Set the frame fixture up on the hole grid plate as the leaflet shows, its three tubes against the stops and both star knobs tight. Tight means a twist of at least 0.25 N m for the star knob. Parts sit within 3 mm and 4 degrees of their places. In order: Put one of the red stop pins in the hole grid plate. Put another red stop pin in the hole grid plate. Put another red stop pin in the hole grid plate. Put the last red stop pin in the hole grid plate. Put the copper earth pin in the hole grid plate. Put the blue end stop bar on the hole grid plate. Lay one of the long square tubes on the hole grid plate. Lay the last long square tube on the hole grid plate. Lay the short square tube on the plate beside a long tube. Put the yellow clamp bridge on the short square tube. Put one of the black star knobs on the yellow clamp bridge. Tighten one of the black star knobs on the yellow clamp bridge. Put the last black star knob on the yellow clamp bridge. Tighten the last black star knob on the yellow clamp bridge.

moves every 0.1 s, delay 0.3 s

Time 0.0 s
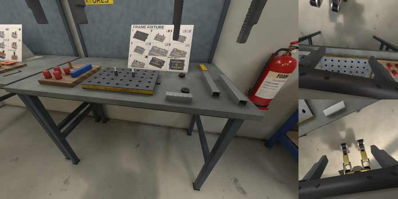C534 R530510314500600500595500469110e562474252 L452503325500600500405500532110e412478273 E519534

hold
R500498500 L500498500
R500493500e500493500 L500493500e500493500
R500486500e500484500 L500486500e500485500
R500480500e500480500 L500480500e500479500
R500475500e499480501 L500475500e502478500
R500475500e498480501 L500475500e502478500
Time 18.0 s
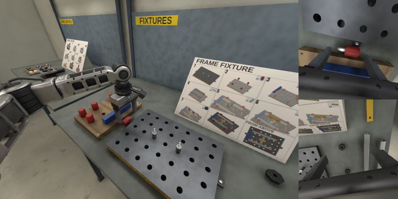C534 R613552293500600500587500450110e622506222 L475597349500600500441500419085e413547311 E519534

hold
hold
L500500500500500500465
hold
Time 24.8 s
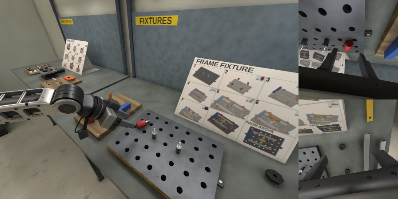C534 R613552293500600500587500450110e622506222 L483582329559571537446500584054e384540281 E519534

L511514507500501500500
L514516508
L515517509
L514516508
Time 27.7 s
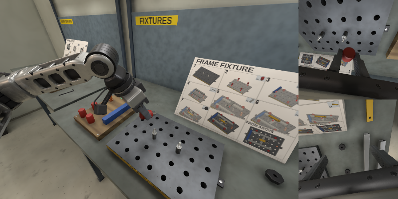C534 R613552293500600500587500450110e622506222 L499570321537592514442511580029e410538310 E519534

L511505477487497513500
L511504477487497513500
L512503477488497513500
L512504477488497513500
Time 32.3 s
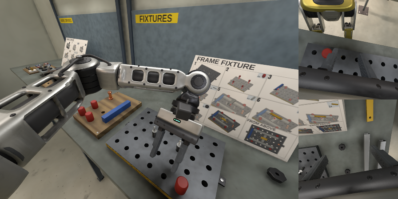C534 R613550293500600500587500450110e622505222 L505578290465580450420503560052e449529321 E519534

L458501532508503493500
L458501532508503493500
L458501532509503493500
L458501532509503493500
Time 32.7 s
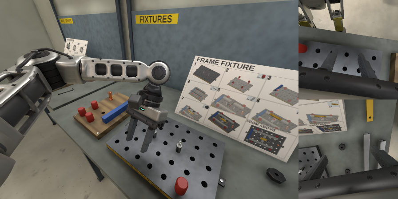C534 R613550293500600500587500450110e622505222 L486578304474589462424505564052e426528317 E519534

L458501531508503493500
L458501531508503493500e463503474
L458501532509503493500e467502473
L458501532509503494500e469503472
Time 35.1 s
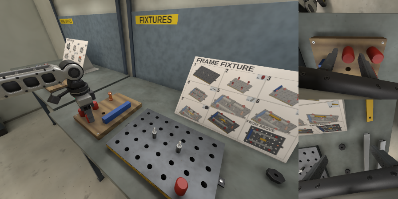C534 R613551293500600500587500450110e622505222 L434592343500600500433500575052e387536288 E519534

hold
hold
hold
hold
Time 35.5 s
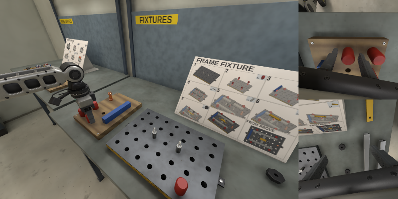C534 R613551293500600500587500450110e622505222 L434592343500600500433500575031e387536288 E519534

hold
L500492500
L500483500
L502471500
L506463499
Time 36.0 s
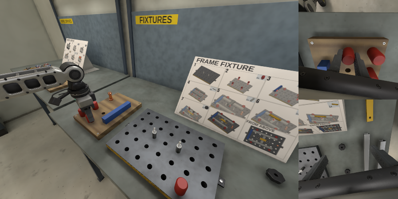C534 R613551293500600500587500450110e622505222 L434591343500600500433500575029e387536288 E519534

L519461496500499500500
L532466493500498500500e514487517
L544479491500498500500
L550491490500498500500
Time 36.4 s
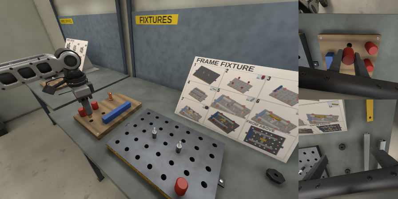C534 R613551293500600500587500450110e622505222 L438577342500600500433500574029e389534290 E519534

L552498489500497500500
L552499489500497500500
L553499489500497499500e532491525
L553499489500497499500e536490524
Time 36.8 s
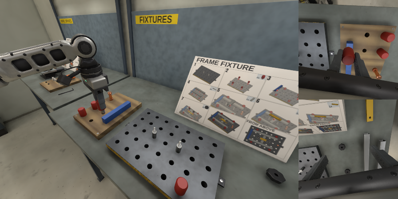C534 R613550293500600500587500450110e622505222 L458571338499600500430500571029e398529300 E519534

L553498489500497500500e538493523
L552499489500497500500e541493521
L553499489500497499500e543493518
L553499489500497499500e545493515
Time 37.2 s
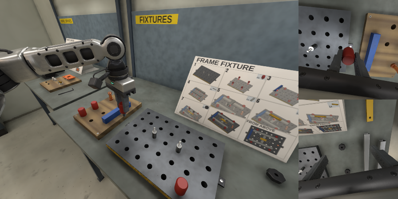C534 R613550293500600500587500450110e622505222 L482571333499600500427500568029e414526312 E519534

L552499489500497500500
L552499489
L553499489500498499500
L553499489500497499500
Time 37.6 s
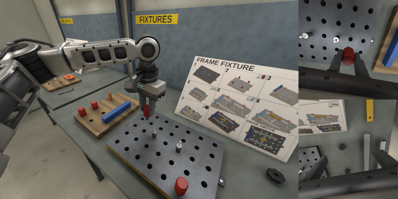C534 R613550293500600500587500450110e622505222 L508571328499600500423500564029e434523319 E519534

L552498489501497499500e550494497
L552499489501497500500e550495493
L550504490500497500500e549501491
L547511490500498499500e545505489
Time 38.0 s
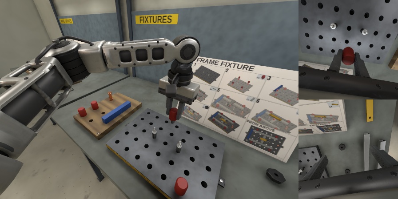C534 R613550293500600500587500450110e622505222 L528571324500600500421500561029e457521320 E519534

L535520493501498499500
L522527496
L511524499
L503516500
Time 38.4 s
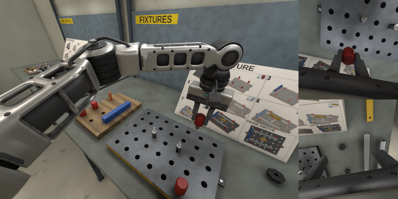C534 R613550293500600500587500450110e622505222 L548575320500600500419500558029e476523316 E519534

L500507500
hold
hold
hold
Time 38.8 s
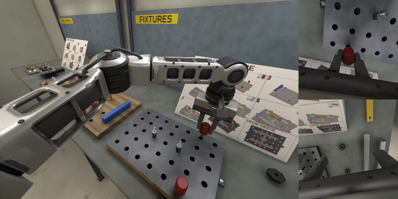C534 R613550293500600500587500450110e622505222 L551583319500600500419500558029e479528315 E519534

L500502500
L500506500
L500508499
L500508499
L500510500
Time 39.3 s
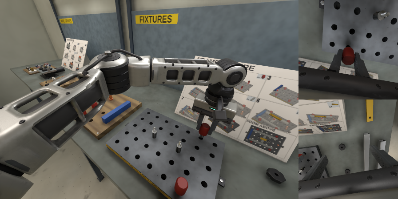C534 R613550293500600500587500450110e622505222 L551585319500600500419500558029e479528315 E519534

L499511500
L500510500
L500507500
L500504500
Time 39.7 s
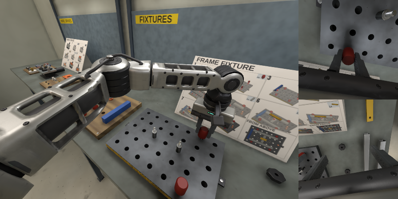C534 R613550293500600500587500450110e622505222 L551589319500600500419500558029e479531316 E519534

hold
hold
L500501500499500500517
hold
hold
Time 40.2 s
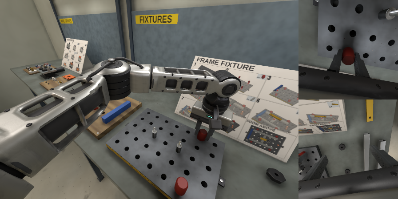C534 R613550293500600500587500450110e622505222 L551591319500600500419500558029e479532316 E519534

hold
L500496500
L500488500
L495478501501500500506e495485501
L485468504e484480504
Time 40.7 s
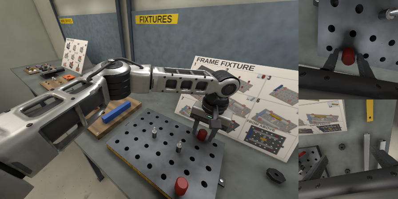C534 R613550293500600500587500450110e622505222 L551591319500600499419500558046e479532316 E519534

L471471508500501500500e472483508
L458486511499502500500e459491511
L451497513499503500500
L448500513500503501500
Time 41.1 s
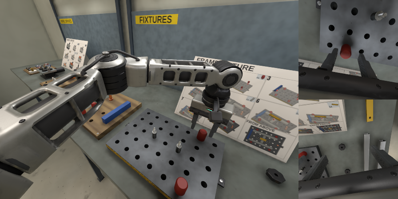C534 R613551293500600500587500450110e622505222 L546581320500600500419500558052e472526318 E519534

L448500513500503501500
L449501513
L448501514500502500500
L448500514500503500500e453500493
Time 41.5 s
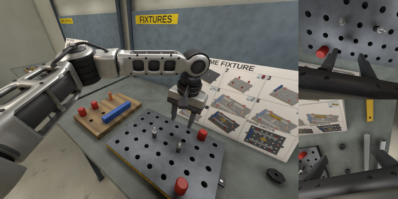C534 R613550293500600500587500450110e622505222 L525579326500600500421500562052e450525321 E519534

L448500514499503501500e455501490
L449500513499503501500e456503487
L449501514e456505484
L449500514500502500500e460503482
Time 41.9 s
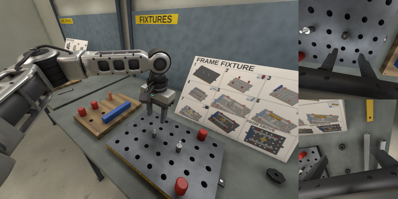C534 R613550293500600500587500450110e622505222 L502579331501600500424500565052e428527318 E519534

L449500513500503500500
L449500513500503501500
L448501514500502501500
L448500514500502500500
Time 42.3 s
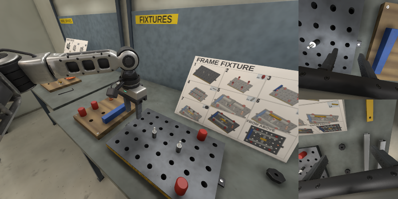C534 R613550293500600500587500450110e622505222 L479579337501600500426501568052e410529310 E519534

L448500514500503500500
L449500513500503501500
L449501513500502501500
L449501514500502501500
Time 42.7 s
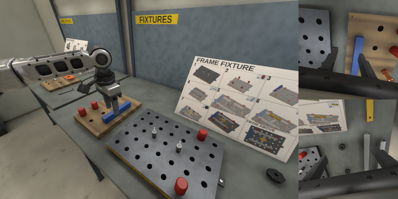C534 R613551293500600500587500450110e622505222 L456579343501600500429501570052e397531299 E519534

L451500513500502500500
L457499511501502500500
L467500509501502501500
L479501506
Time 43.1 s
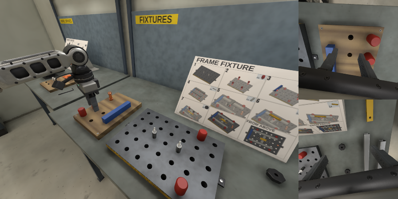C534 R613551293500600500587500450110e622505222 L434580349500600499432501573052e390534291 E519534

L489500503
L496500501500500500500
L499500500
hold
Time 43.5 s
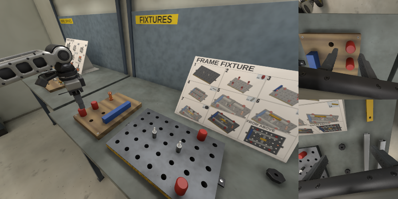C534 R613551293500600500587500450110e622505222 L421580352500600500433500575052e388534289 E519534

hold
L500507500
L500515500
L500522500
L500525500e500501499
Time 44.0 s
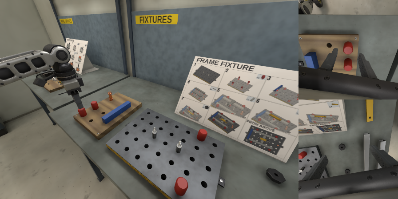C534 R613551293500600500587500450110e622505222 L421580352500600500433500575052e388534288 E519534

L500521500
L500514500
L501507500
hold
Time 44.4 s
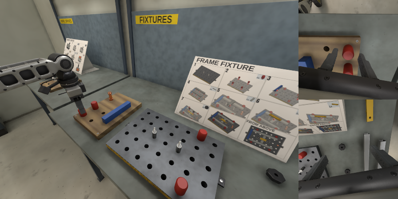C534 R613551293500600500587500450110e622505222 L421590352500600500433500575052e388536288 E519534

L500500500
L500500500500500500465
hold
hold
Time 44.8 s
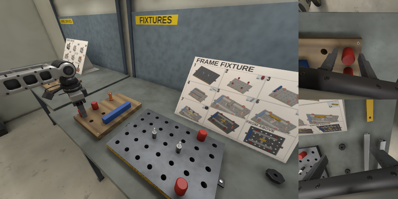C534 R613551293500600500587500450110e622505222 L421593352500600500433500575052e388536288 E519534

hold
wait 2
L500492500
L501484499
L506475496
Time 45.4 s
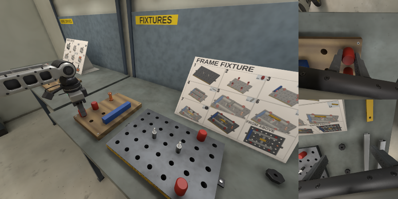C534 R613551293500600500587500450110e622505222 L421593352500600500433500575029e388536288 E519534

L513471490500499500500
L527480480500497500500
L538494472500496500500
L543501468499496500500
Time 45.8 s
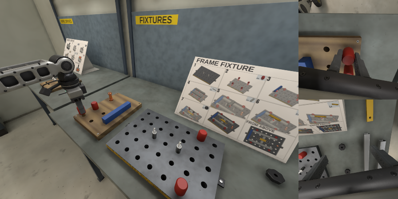C534 R613551293500600500587500450110e622505222 L423585351500600500433500574029e388535288 E519534

L543501467499495499500
Re499500500 L543501467500495499500e506495508
L544502467500495500500
L544501467500495500500
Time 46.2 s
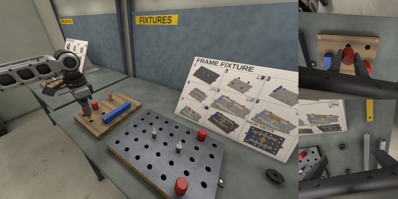C534 R613551293500600500587500450110e622505222 L439582339500600500429500570029e388535289 E519534

L544501467499496500500
L544501467499496499500
L543502468500495499500e525492524
L539502471500496500500
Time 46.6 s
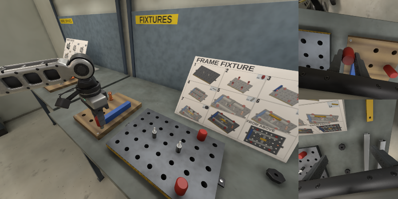C534 R613551293500600500587500450110e622505222 L460583323499600500423499564029e394532296 E519534

L533500475500497500500
L524500482499497499500
L514500489
L506500495
